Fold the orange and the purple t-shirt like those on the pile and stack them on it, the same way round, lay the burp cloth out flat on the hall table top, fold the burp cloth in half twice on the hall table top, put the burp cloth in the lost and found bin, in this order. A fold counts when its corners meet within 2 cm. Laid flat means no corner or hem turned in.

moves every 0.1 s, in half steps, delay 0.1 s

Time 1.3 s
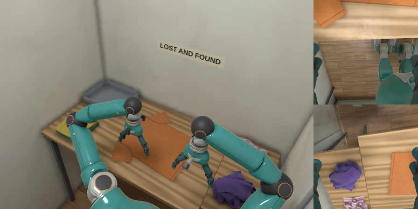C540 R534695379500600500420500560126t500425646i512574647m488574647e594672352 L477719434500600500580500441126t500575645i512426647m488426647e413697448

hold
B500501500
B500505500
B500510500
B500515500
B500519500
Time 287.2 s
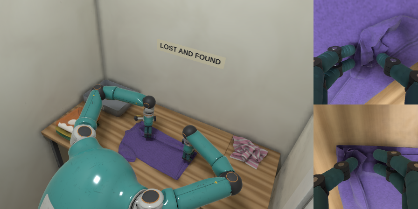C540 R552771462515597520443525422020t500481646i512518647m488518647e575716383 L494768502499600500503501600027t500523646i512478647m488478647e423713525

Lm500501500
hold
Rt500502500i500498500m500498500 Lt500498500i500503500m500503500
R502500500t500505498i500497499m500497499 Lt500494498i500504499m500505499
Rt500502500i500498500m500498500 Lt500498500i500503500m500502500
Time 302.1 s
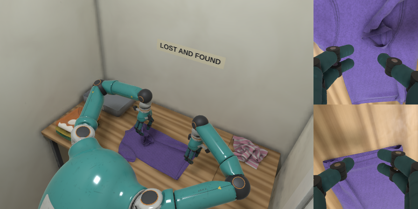C540 R550748440500600500428500431033t500474646i512525647m488525647e576704372 L488745485499600500572501569034t500526645i512475647m488475647e426703523

B496498504
B485493516
B470487531
B459482542
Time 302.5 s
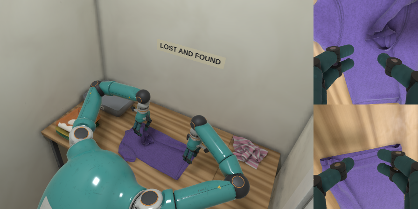C540 R545748440500600499431499427033t500474646i512525647m488525647e573704372 L482746481499600500569501572034t500526645i512475647m488475647e417703516

B456480545
B461482541
B472487530
B488495513
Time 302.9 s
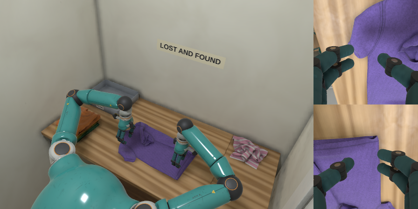C540 R531748433501600500440500420033t500474646i512525647m488525647e568704371 L462745467499600500560500580034t500526645i512475647m488475647e395703495

hold
R502504507
hold
hold
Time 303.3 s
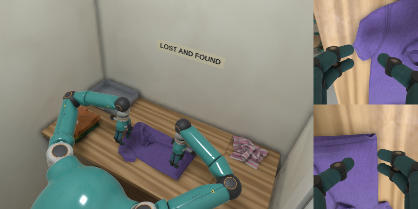C540 R531748434501600500441500419033t500474646i512525647m488525647e568704371 L462745468499600500559501580034t500526645i512475647m488475647e395703495

hold
hold
hold
hold
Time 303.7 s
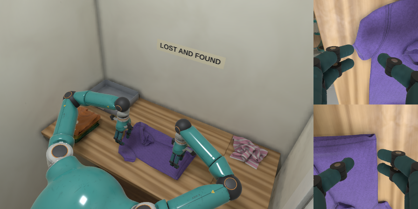C540 R531748434501600500441500419033t500474646i512525647m488525647e567704371 L462745468499600500559501580034t500526645i512475647m488475647e395703495

R499506498 L500506498500504500500
R499514498t500501500m500499500 L501514494500508500500m500501500
R499522496t500505499i500497500m500496499 L502524492500512500500t500496499i500503499m500504499
R495528495t500504500m500496500 L505530489500516500500t500497500i500503500m500503500
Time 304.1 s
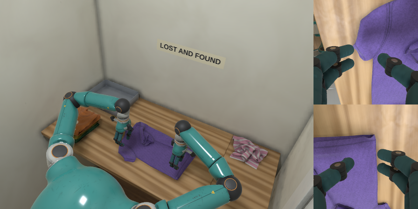C540 R530751433501600500441500420031t500476646i512524647m488524647e568705370 L463748466499600500564501577032t500525645i512476646m488476647e395705495

R494536492t500502500i500498500m500499500 L507534487500518500500t500495499i500504499m500504499
R494540492t500508497i500494498m500493498 L507540487500522498500t500488497i500509498m500509498
R496542493t500503500i500497500m500496500 L505544489500524498500t500499500i500501500m500502500
R497542495t500503500i500496500m500496500 L502546490500522500500t500492498i500506499m500507499
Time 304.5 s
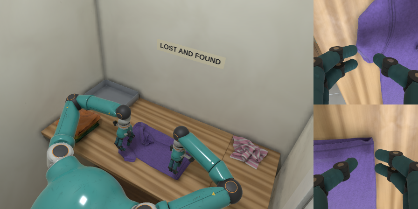C540 R529759431501600500441500420019t500482644i512519646m488518646e569709369 L464757464500600500575500566017t500517643i512482645m488483645e397709496

R499542498t500499501i500500501m500501501 L501548494500516500500t500504502i500498501m500497501
R500540500t500510497i500492498m500492498 L501546496500508500500i500498501
R501538502t500500501i500498500m500499500 L500540498500504500500
R501534502t500505499i500495499m500495499 L498534500
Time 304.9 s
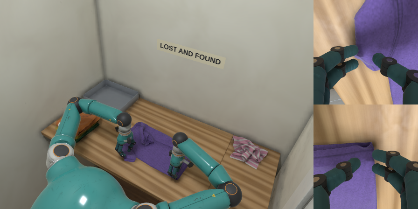C540 R529768431501600500441500419011t500487644i512515645m488514646e569713369 L464766463499600500581500559022t500520645i512481646m488481646e398715497

R502526500t500496502i500502501m500503501e503506495 L498528500500502500500t500501500
R500516500502500500500t500497501 L498518500
R500506498m500503501 L500508500
hold
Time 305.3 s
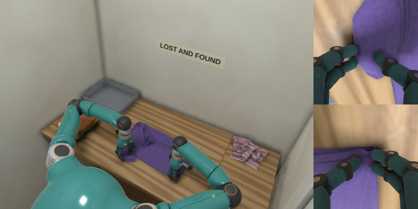C540 R529772431500600500441500419016t500483645i512516646m488516646e570715369 L464771463499600500581500559024t500521645i512480646m488480646e397717497

R500500500
hold
L500500500
R500502500 L500502500
R500506500 L500506500
R500508500 L500506500
R500506500 L500506500
